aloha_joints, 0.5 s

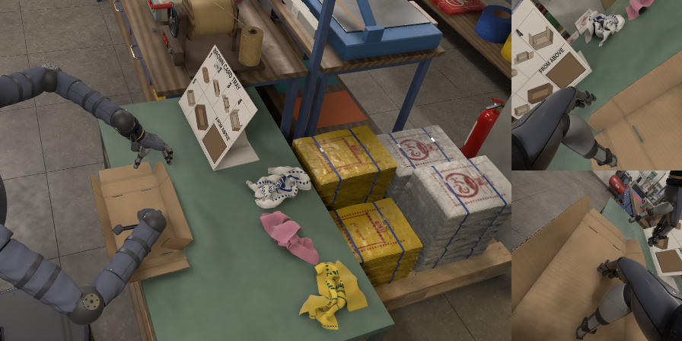R joints 47 33 -62 88 82 -60 -47, 503 -64 855, 1 4 -100, 7 100 4, 96, tips 15 -13 123, 21 106 124, 4 105 125, -12 107 122, -28 105 102. L joints 68 42 -81 98 45 -70 62, 586 171 929, -9 0 -100, -100 -1 9, 96, tips 15 12 123, 21 -106 124, 4 -106 125, -13 -107 122, -28 -104 102. Torso joints 749. Base. Camera 314 -1115 2270, 33 62 -72, 93 -36 11
[1.189, 0.729, -1.416, 1.711, 0.794, -1.216, 1.080, 1.00, 0.015, 0.012, 0.123, 0.021, -0.106, 0.124, 0.004, -0.106, 0.125, -0.013, -0.107, 0.122, -0.028, -0.104, 0.102, 0.814, 0.575, -1.089, 1.534, 1.437, -1.040, -0.827, 1.00, 0.015, -0.013, 0.123, 0.021, 0.106, 0.124, 0.004, 0.105, 0.125, -0.012, 0.107, 0.122, -0.028, 0.105, 0.102, 0.749, 0.000, 0.000, 0.000]

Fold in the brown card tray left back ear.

[1.190, 0.720, -1.415, 1.686, 0.801, -1.207, 1.067, 1.00, 0.015, 0.012, 0.123, 0.021, -0.106, 0.124, 0.004, -0.106, 0.125, -0.013, -0.107, 0.122, -0.028, -0.104, 0.102, 0.809, 0.555, -1.104, 1.489, 1.430, -1.044, -0.840, 1.00, 0.015, -0.008, 0.125, 0.021, 0.107, 0.123, 0.002, 0.111, 0.126, -0.012, 0.106, 0.122, -0.028, 0.105, 0.102, 0.748, 0.000, 0.000, 0.000]
